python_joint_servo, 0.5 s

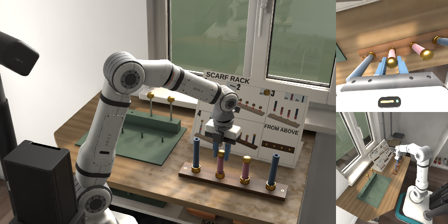R joints 44 14 108 0 58 146, 398 -327 112, 0 0 -100, -18 -98 0, 29. Torso joints 331. Base. Camera -860 -609 1038, 81 31 -51, 35 -94 -1
arm.servo_j([0.770, 0.251, 1.878, 0.002, 1.010, 2.547])
arm.gripper.move(0.029)
torso.move(0.331)
base.move(0.000, 0.000, 0.000)

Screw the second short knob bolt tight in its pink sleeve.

arm.servo_j([0.770, 0.253, 1.877, 0.002, 1.009, 2.554])
arm.gripper.move(0.044)
